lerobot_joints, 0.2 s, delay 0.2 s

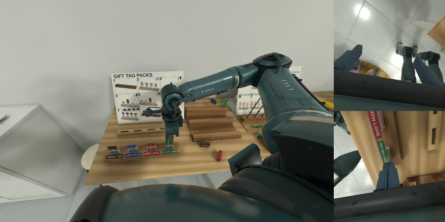R joints 98 53 -107 127 -91 78 7, 346 -185 124, -3 1 -100, 92 -39 -3, 0. L joints 81 84 -71 120 94 -99 36, 352 378 213, 0 0 -100, 0 -100 0, 110. Torso joints 377. Base. Head -28 42. Camera 103 -39 532, 65 -35 -67, -47 -88 0
{"right_j1.pos": 97.9, "right_j2.pos": 52.7, "right_j3.pos": -107.4, "right_j4.pos": 127.2, "right_j5.pos": -91.3, "right_j6.pos": 78.0, "right_j7.pos": 6.5, "right_grip.pos": 0, "left_j1.pos": 80.7, "left_j2.pos": 84.3, "left_j3.pos": -70.5, "left_j4.pos": 120.0, "left_j5.pos": 94.4, "left_j6.pos": -99.1, "left_j7.pos": 35.8, "left_grip.pos": 100, "t1.pos": 377.2, "forward.pos": 0.0, "left.pos": 0.0, "turn_left.pos": 0.0, "pan.pos": -28.1, "tilt.pos": 42.1}

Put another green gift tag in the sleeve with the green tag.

{"right_j1.pos": 96.4, "right_j2.pos": 51.9, "right_j3.pos": -110.2, "right_j4.pos": 126.7, "right_j5.pos": -94.5, "right_j6.pos": 75.1, "right_j7.pos": 7.2, "right_grip.pos": 0, "left_j1.pos": 80.7, "left_j2.pos": 84.4, "left_j3.pos": -70.5, "left_j4.pos": 120.0, "left_j5.pos": 94.4, "left_j6.pos": -99.1, "left_j7.pos": 35.8, "left_grip.pos": 100, "t1.pos": 377.0, "forward.pos": -0.1, "left.pos": 0.0, "turn_left.pos": 0.0, "pan.pos": -28.1, "tilt.pos": 42.1}
